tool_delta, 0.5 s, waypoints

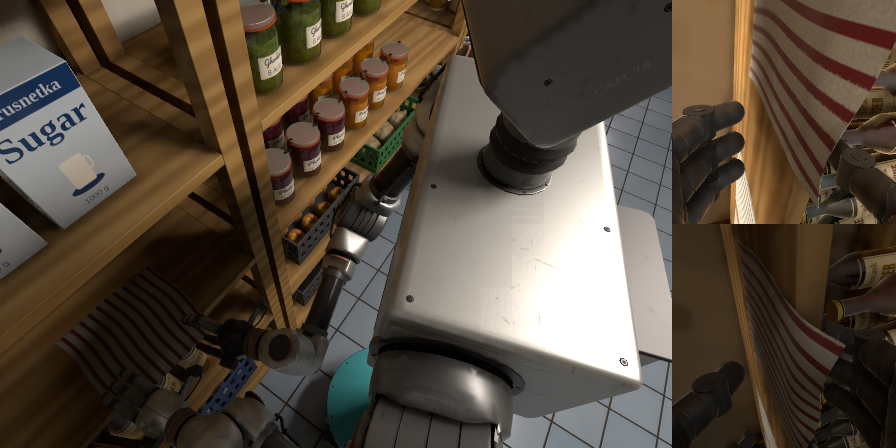R -275 796 261, -89 36 29, 33 93 -16, 55, tips 0 -37 145, 23 35 146, 0 35 146, -23 35 146. L -378 793 136, -83 36 42, 34 93 -13, 55, tips 0 37 145, 23 -35 147, 0 -35 147, -23 -35 147. Base. Camera 1798, 2 83 56, 100 -3 0

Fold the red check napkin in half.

R500500500500500500501t500499500i500500500m500500500r500500500 L500500499500500500465t500475500i500517501m500515501r500517501 B500500500
